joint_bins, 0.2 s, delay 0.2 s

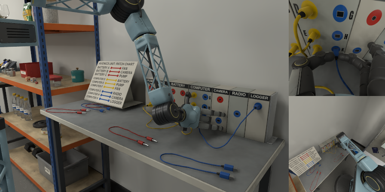R joints 40 89 -26 90 -21 -79 113, 574 -645 57, 85 -42 -30, -43 -90 5, 8, tips 0 -18 158, 30 95 176, 0 14 161, -30 94 176. Torso joints 791. Base. Camera -469 -713 412, 92 31 -24, 32 -95 -1

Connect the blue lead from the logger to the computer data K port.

128 128 128 125 128 131 129 0 128 128 128 128 128 128 128 128 128 128 128 128 128 128 128 128
